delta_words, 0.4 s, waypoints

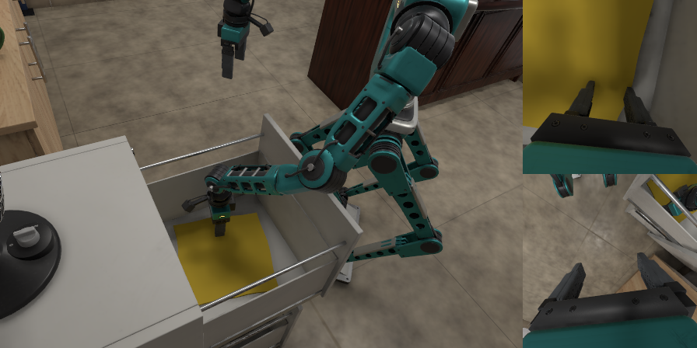R -13 576 921, 0 100 0, -28 0 -96, 94. L -26 938 624, 0 100 0, -25 0 97, 54. Camera 1326, 8 74 66, 99 -11 0

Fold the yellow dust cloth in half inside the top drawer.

L left 1 down 4 tipaway 0
